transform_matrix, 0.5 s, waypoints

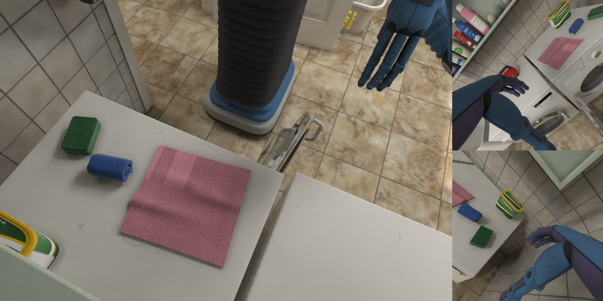R 851 -279 1109, 1 0 -100, 100 1 1, 116, tips 15 -25 140, 23 107 142, 6 108 142, -11 108 137. L 620 416 1087, 0 0 -100, -100 0 0, 116, tips 15 27 139, 23 -111 142, 6 -111 142, -11 -112 137. Camera 1138 324 1508, -42 -18 -89, -42 91 2
right matrix: -0.014 1.000 0.010 0.851 1.000 0.014 -0.001 -0.279 -0.002 0.010 -1.000 1.109; gripper: 0.116; thumb: 0.015 -0.025 0.140; index: 0.023 0.107 0.142; middle: 0.006 0.108 0.142; ring: -0.011 0.108 0.137
left matrix: 0.000 -1.000 -0.002 0.620 -1.000 0.000 -0.001 0.416 0.001 0.002 -1.000 1.087; gripper: 0.116; thumb: 0.015 0.027 0.139; index: 0.023 -0.111 0.142; middle: 0.006 -0.111 0.142; ring: -0.011 -0.112 0.137

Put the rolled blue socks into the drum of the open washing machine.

right matrix: -0.111 0.989 0.099 0.897 0.994 0.112 -0.011 -0.183 -0.022 0.097 -0.995 1.074; gripper: 0.102; thumb: 0.014 -0.020 0.142; index: 0.023 0.102 0.142; middle: 0.006 0.103 0.142; ring: -0.011 0.103 0.137
left matrix: 0.000 -1.000 -0.001 0.620 -1.000 0.000 0.000 0.417 0.000 0.001 -1.000 1.086
